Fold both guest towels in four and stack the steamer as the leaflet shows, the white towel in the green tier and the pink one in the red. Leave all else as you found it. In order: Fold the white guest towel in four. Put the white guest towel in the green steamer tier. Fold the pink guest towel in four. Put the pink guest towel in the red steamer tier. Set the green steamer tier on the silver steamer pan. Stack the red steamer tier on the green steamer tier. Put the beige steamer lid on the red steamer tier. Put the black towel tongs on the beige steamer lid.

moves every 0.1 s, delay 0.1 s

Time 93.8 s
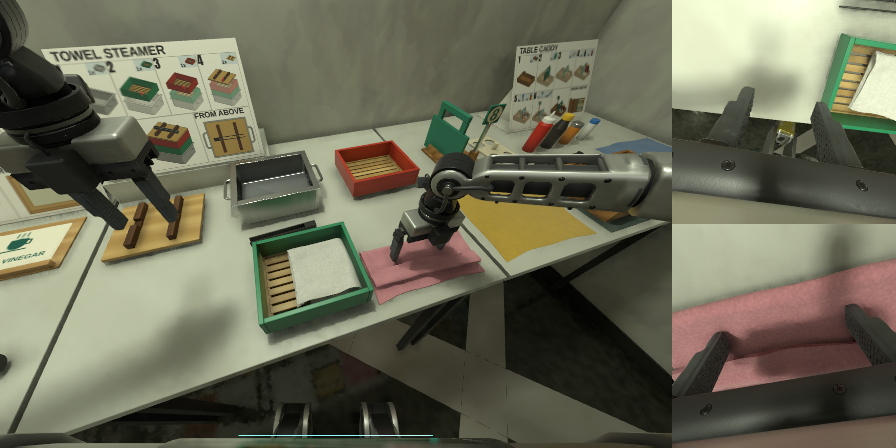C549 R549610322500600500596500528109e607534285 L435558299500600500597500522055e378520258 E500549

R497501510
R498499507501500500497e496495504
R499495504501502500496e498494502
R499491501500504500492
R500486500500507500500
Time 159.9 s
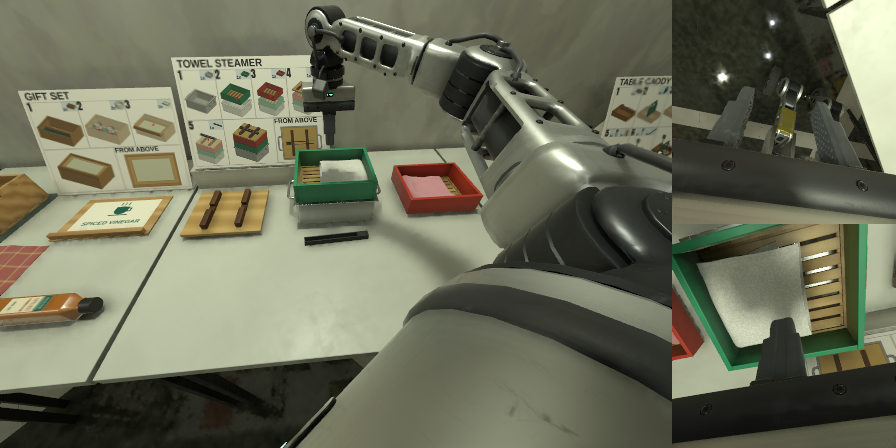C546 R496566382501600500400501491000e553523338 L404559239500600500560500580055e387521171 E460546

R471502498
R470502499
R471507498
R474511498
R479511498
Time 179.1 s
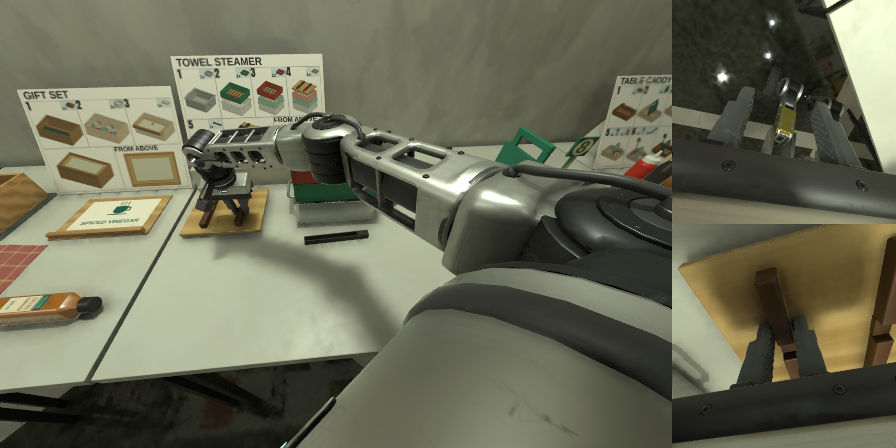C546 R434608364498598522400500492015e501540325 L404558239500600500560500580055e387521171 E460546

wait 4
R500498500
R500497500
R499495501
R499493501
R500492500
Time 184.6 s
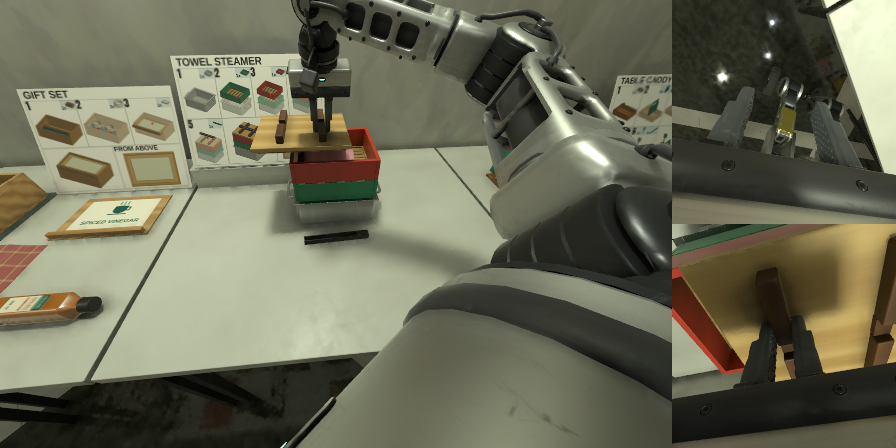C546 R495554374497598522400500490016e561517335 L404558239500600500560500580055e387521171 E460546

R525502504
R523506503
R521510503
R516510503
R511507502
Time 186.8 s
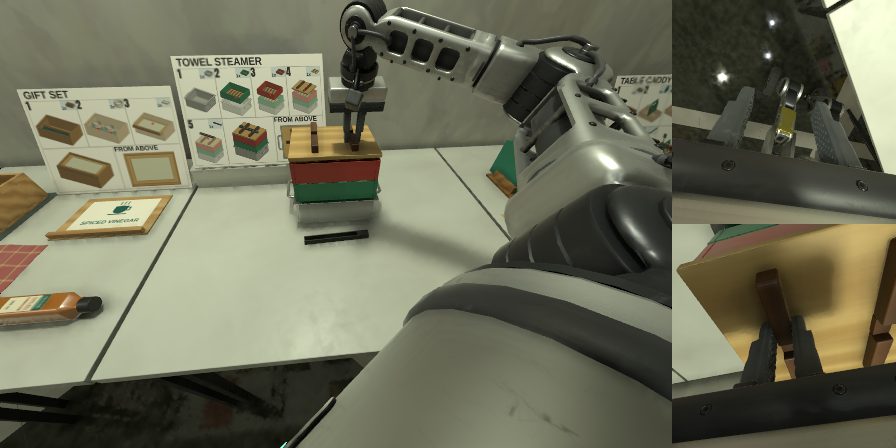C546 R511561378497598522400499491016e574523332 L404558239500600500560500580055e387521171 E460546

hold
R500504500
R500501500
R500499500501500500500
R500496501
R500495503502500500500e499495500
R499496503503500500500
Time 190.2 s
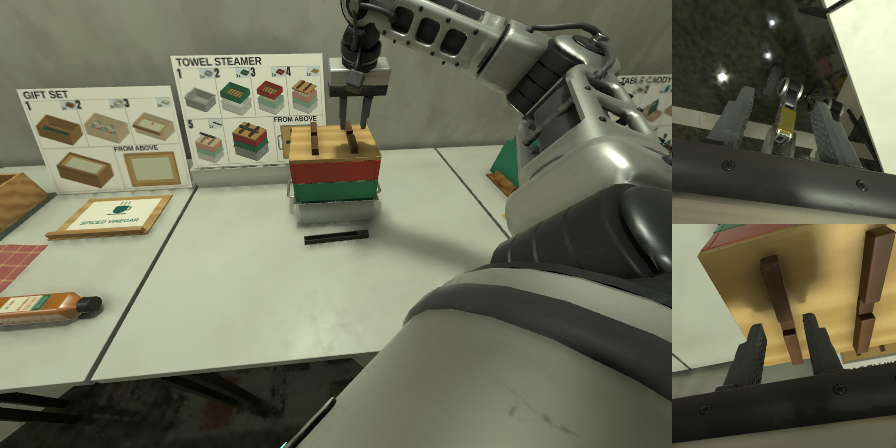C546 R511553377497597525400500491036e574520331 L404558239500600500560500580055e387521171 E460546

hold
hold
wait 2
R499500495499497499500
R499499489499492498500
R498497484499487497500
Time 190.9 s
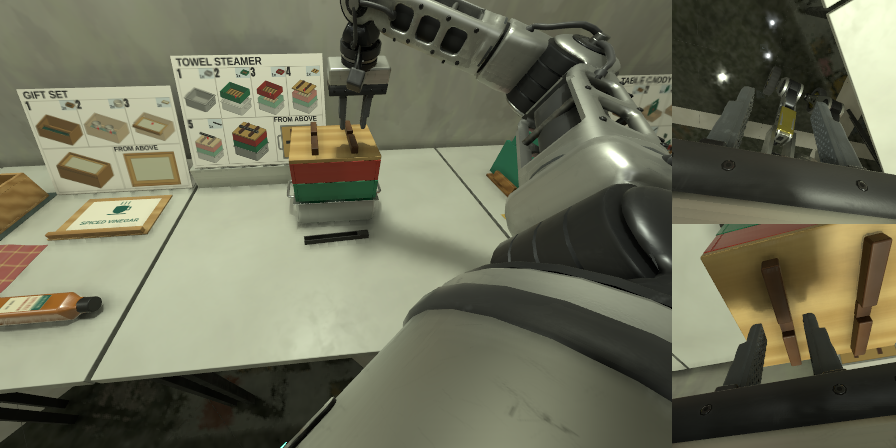C546 R511553376497597524401501487036e574520331 L404558239500600500560500580055e387521171 E460546

R498497480498484496503
R497498478498483496500
R497499478498483496496
R497499479498483496500
R497500480498483496500
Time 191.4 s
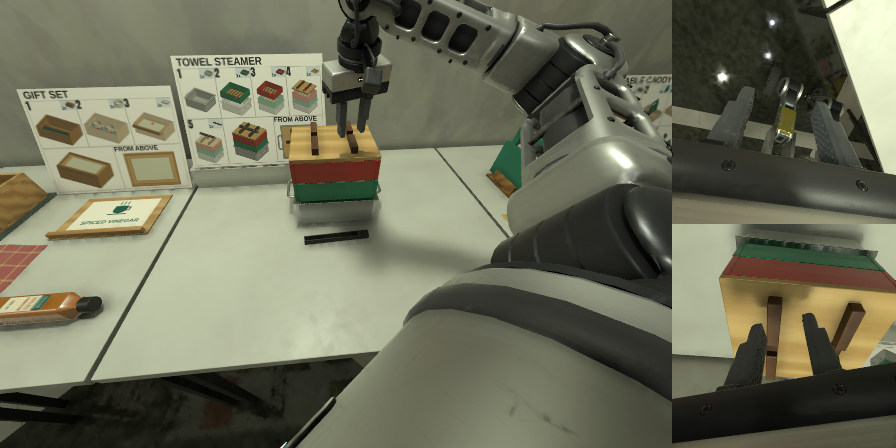C546 R509551365497598521410507457035e575520330 L404558239500600500560500580055e387521171 E460546

R497501482498483496500
R497502484498483497500
R496503485498483497500e501497499
R496504485498482497503
R495505485499482497500
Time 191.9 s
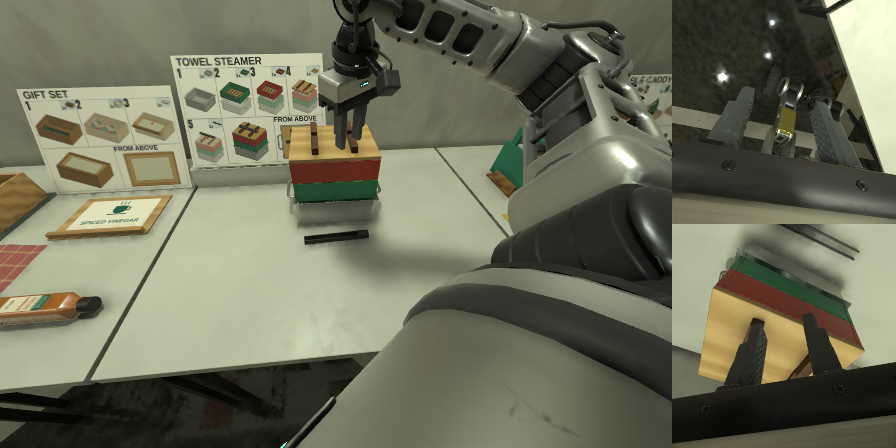C546 R507552355498599517430511430035e576519330 L404558239500600500560500580055e387521171 E460546

R495508485499483497495
R495511486498483497500
R496513487498483498500
R496514488499483498500
R496515489499482497500
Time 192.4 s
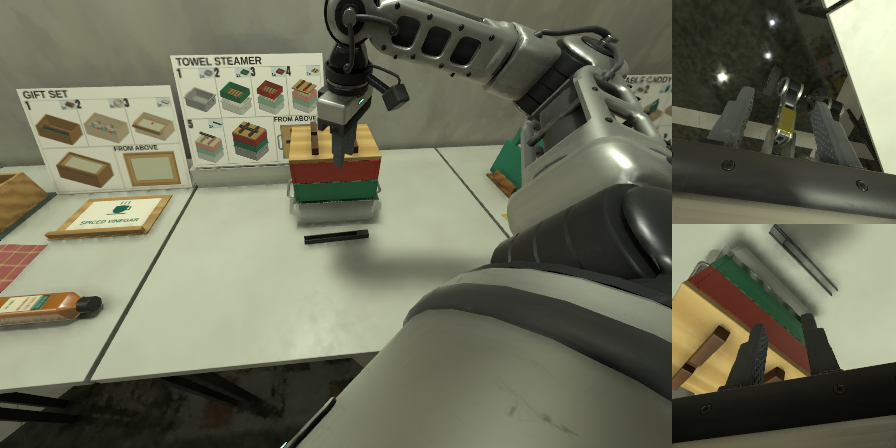C546 R505558347498599514458512410033e576520330 L404558239500600500560500580055e387521171 E460546

R496516491499482497500
R497518493499483498503
R498522494499483498500
R497528495499483498497
R497533497499483498500
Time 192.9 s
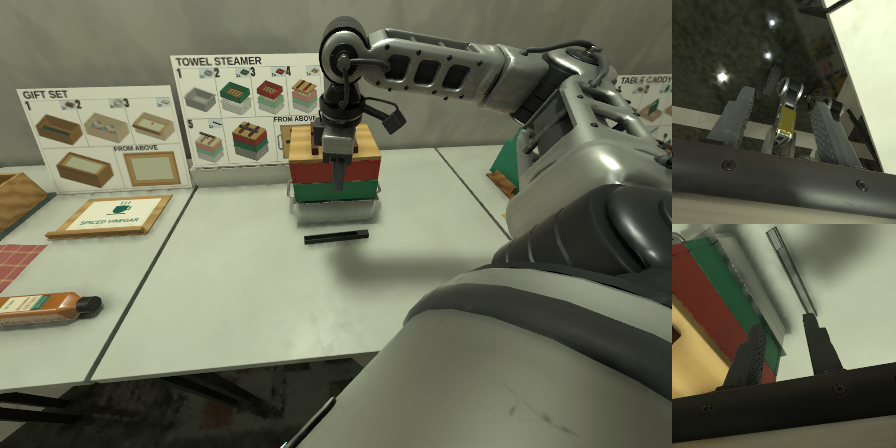C546 R503569343499599512491511401036e575523331 L404558239500600500560500580055e387521171 E460546

R498535498499484498500
R499535499499488499500e501506500
R500534500500492500500
R500534502500496500500
R499533502500499500503
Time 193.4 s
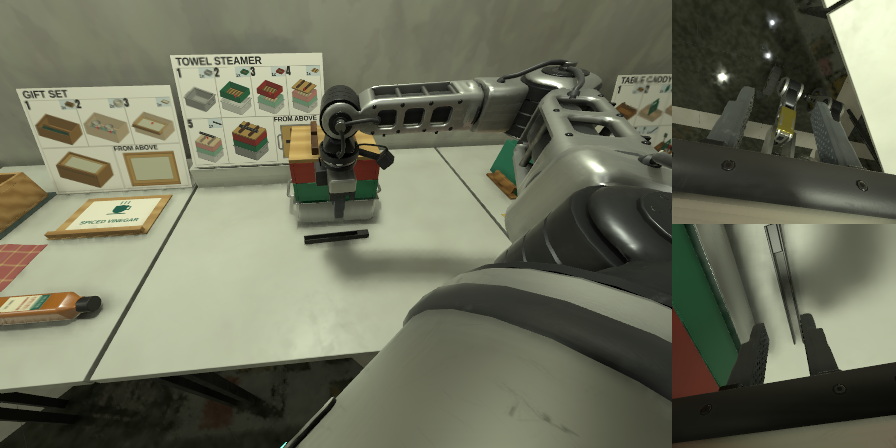C546 R502588342499599510514510402031e575527331 L404558239500600500560500580055e387521171 E460546

R499527501
R500519501500500500496
R500509501
hold
hold
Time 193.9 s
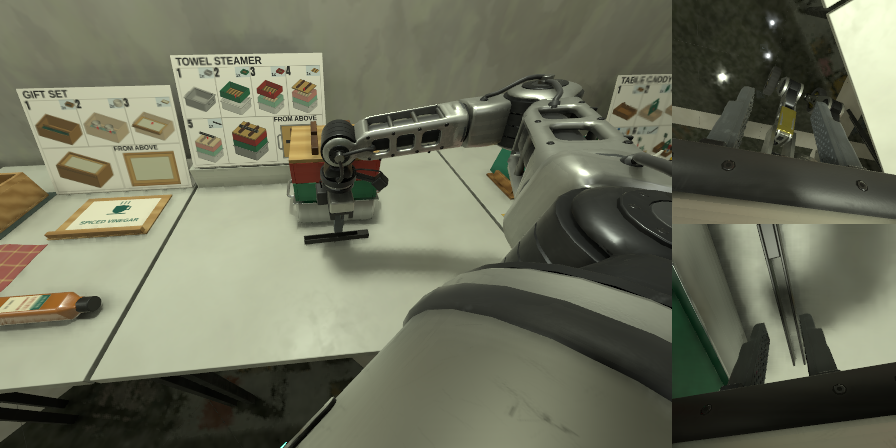C546 R502599343499600510515510402030e573531332 L404558239500600500560500580055e387521171 E460546

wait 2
R500504500
R500509500500500500503
R499514500
R499516500500500500495
R500517500
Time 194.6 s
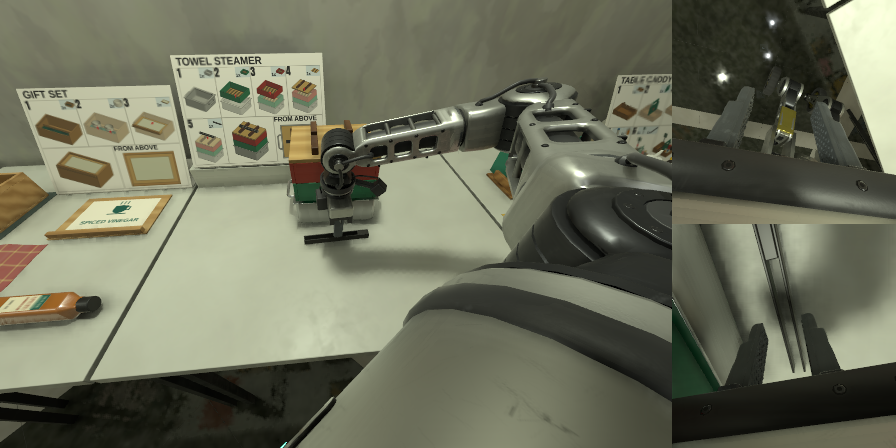C546 R502603343499600510515510402032e573532332 L404558239500600500560500580055e387521171 E460546

R500517501500501501500
R500514501
R500510501
R500505500
hold
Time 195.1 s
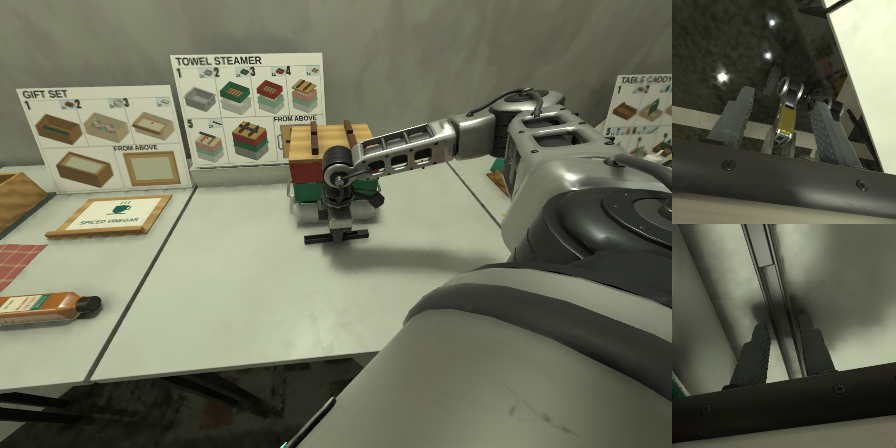C546 R502611343498600510514510401028e572535333 L404558239500600500560500580055e387521171 E460546

hold
hold
R500500500500500500495
hold
R500500500500500500497
hold
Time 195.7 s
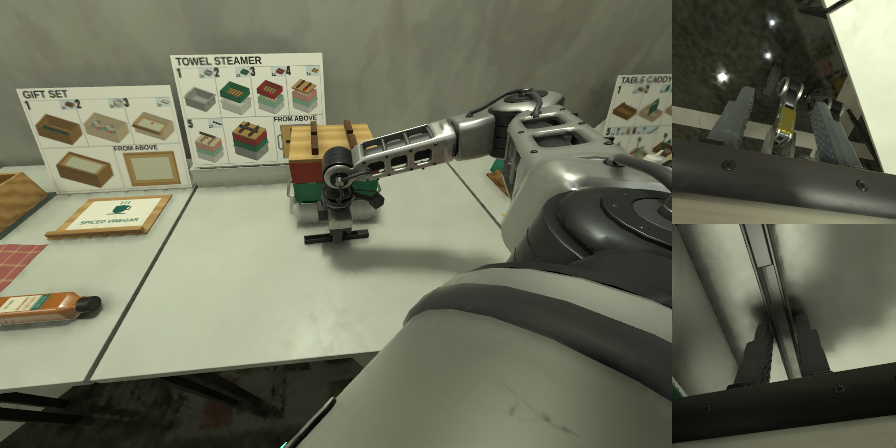C546 R502611343498600510514510401021e572535333 L404558239500600500560500580055e387521171 E460546

R500500500500500500495
hold
R500500500500500500495
hold
R500500500500500500495
R500500500500500500504
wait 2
R500498500
R500496500
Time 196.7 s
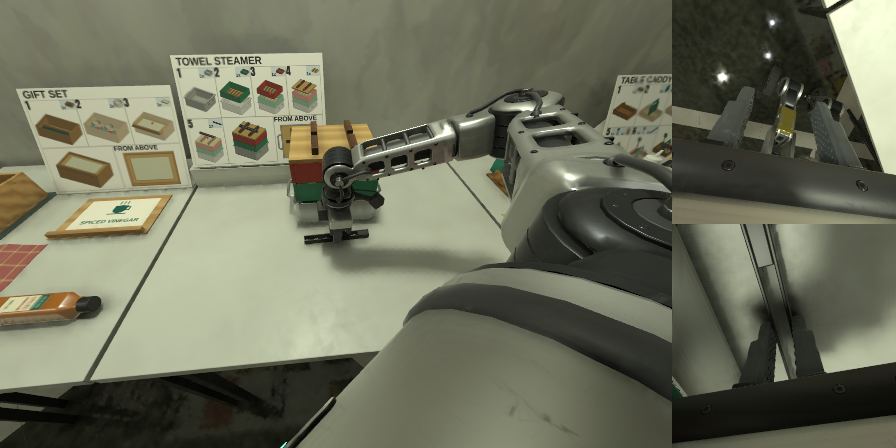C546 R502611343498600510514510401017e572535333 L404558239500600500560500580055e387521171 E460546

R500494500
R500492499
R500491499
R500491499
R500493499
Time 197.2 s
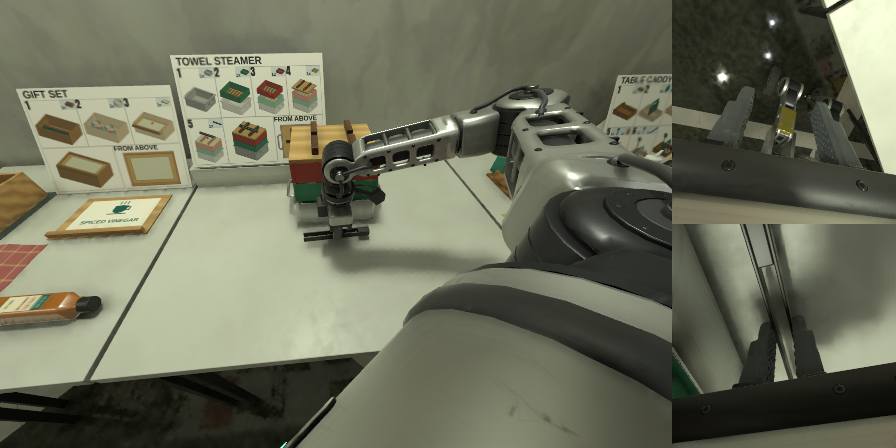C546 R502607343498600510514510401017e572534332 L404558239500600500560500580055e387521171 E460546

R500495499
hold
R500499500
hold
hold
R500492499500501500500e500494500
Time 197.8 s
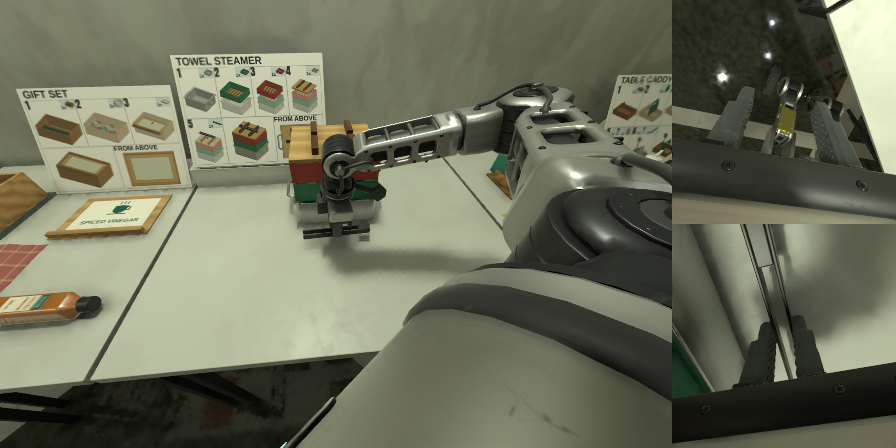C546 R502605342498600510514510401017e573533332 L404558239500600500560500580055e387521171 E460546

R500483498500502500500
R500474498500504500500
R500468497500505500500
R500464497500505500500
R501465496500506500500
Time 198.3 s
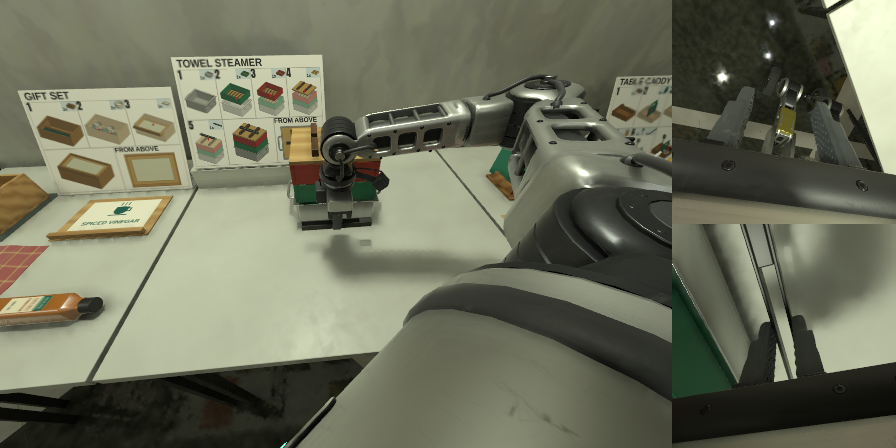C546 R502595341498599510509510401017e574530332 L404559239500600500560500580055e387521171 E460546

R501466498500509500500
R501466500500511501500
R501468500499514501500
R501470500499516501500
R500471501500517502500
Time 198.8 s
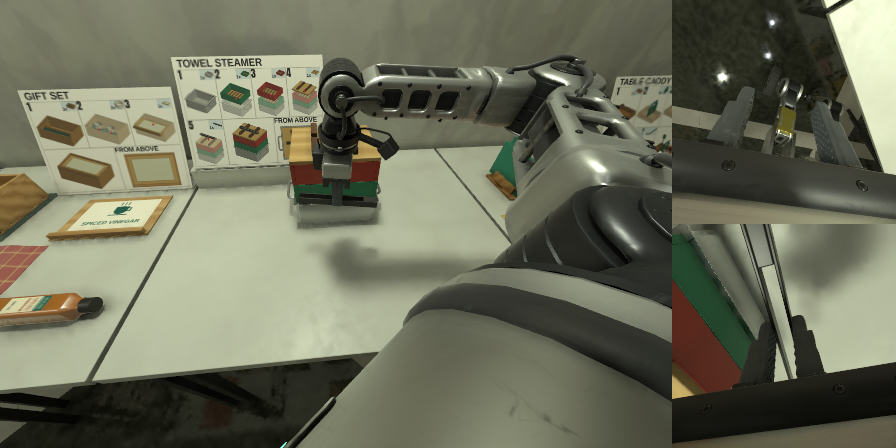C546 R502576340499600510489510401017e575526331 L404559239500600500560500580055e387521171 E460546

R500472501500518502500e498489500
R500475501500518501500e497489500
R500479502500518501500
R500483502499518502500
R499487501499517502500
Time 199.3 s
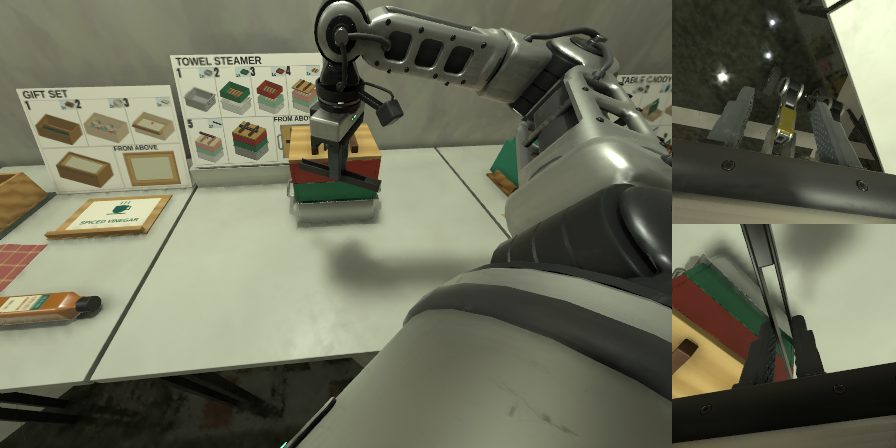C546 R502560341499599510456509410017e574520331 L405558239500600500560500580055e387521171 E460546

R500491502500517501500
R500492504500518501500
R500492506499518502500
R499493507499518502500
R499494508500518501500
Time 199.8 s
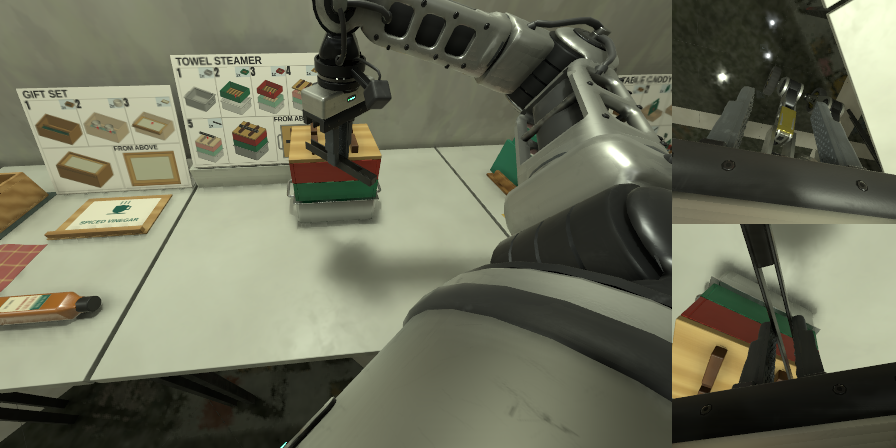C546 R502554343499600509428505430017e573518332 L404558239500600500560500580055e387521171 E460546

R499494510500517501500
R499495511500517502500
R499496511500518502500
R499497511499518501500
R499498512499517501500
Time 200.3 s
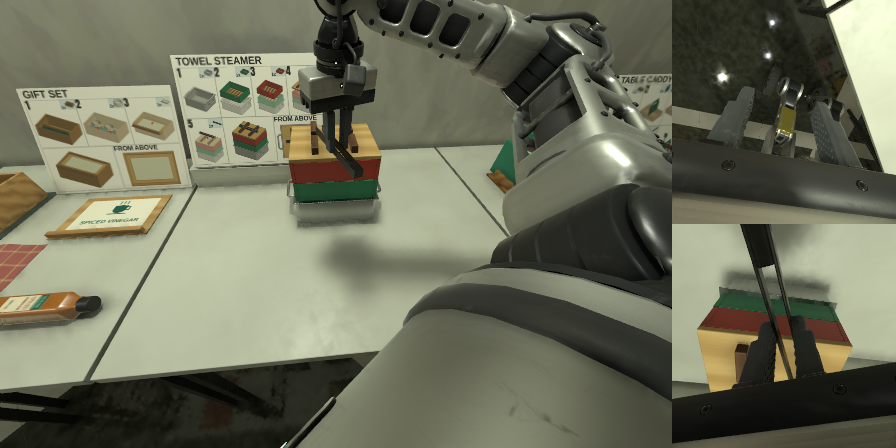C546 R502551348499600509409503459017e571517332 L404558239500600500560500580055e387521171 E460546

R499499511500517501500e498496501
R500499511500518501500e499496500
R499500511500518502500
R499500511499518501500
R499499511499518501500
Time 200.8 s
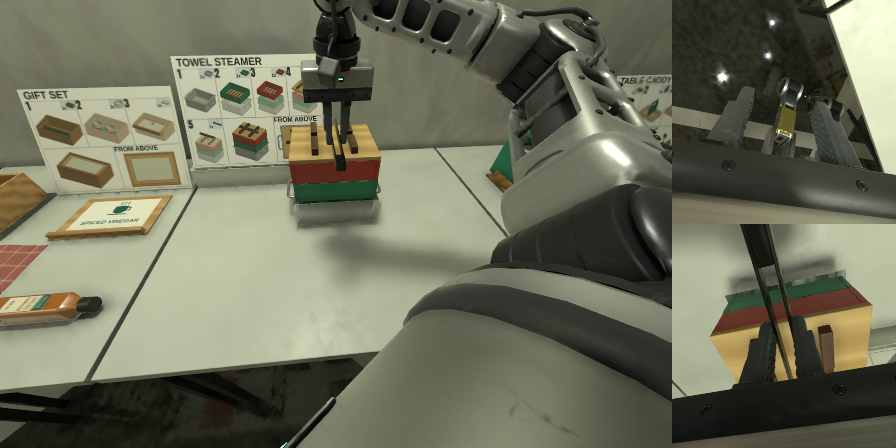C546 R501551355499600508400500492017e569516333 L404558239500600500560500580055e387521171 E460546

R499500512499517501500
R499500513499517501500
R499500513499518501500
R499500513500518501500
R499500513500518501500
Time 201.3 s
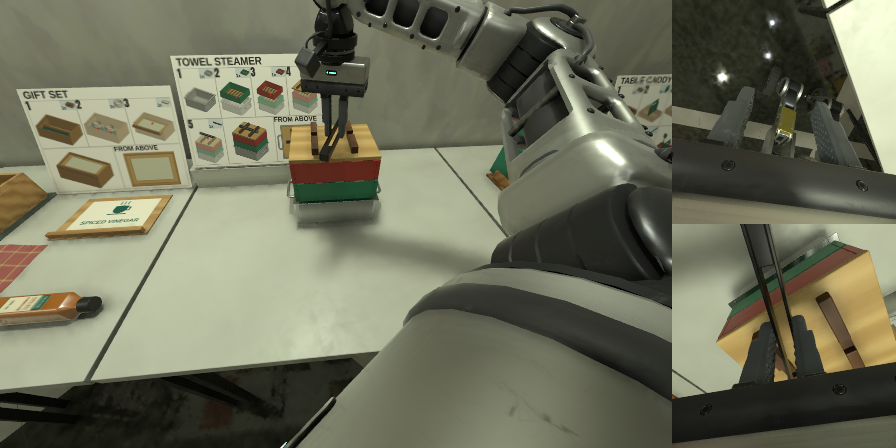C546 R501551361500600505404498527017e566516334 L404558239500600500560500580055e387521171 E460546

R499500513499518501500
R499500513499517501500
R499500513499517501500
R499500513499518501500
R499501512499518500500
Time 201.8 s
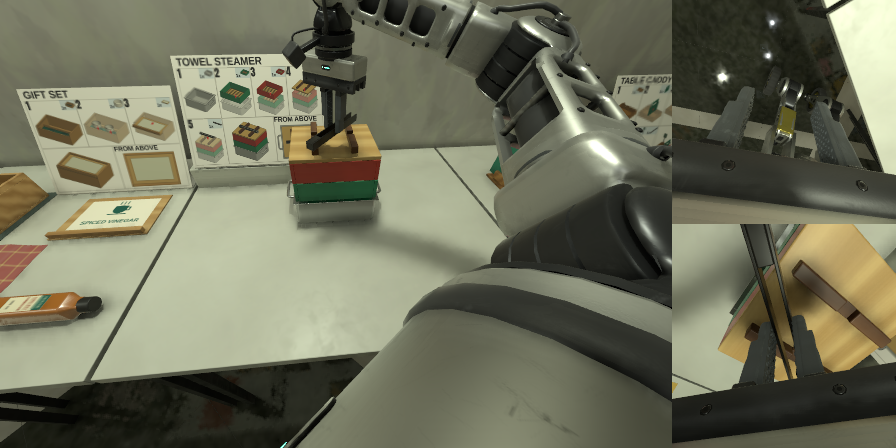C546 R500551369499600504418497558017e562516335 L404558239500600500560500580055e387521171 E460546

R499501511500518500500
R499500511500518501500
R499501511499517501500e494496501
R499502510499517500500
R499503510500518500500
